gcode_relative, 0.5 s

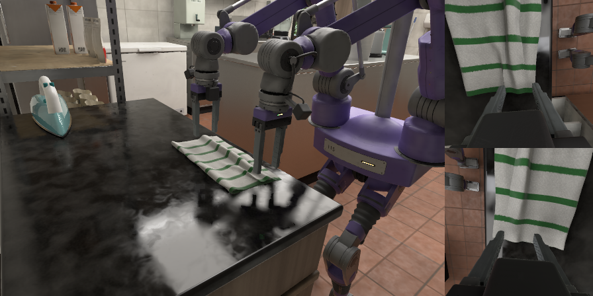R 491 -205 839, 0 0 -100, 100 0 0, 52. L 489 52 838, 0 0 -100, -100 0 0, 47. Camera 918 451 1140, -55 -73 -42, -81 58 4

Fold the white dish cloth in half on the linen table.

T1 G91 G1 X3.2 Y0.7 Z-3.3
T2 G91 G1 X6.4 Y-29.2 Z0.1 A-4.6 B0.2 C0.0 S34.3
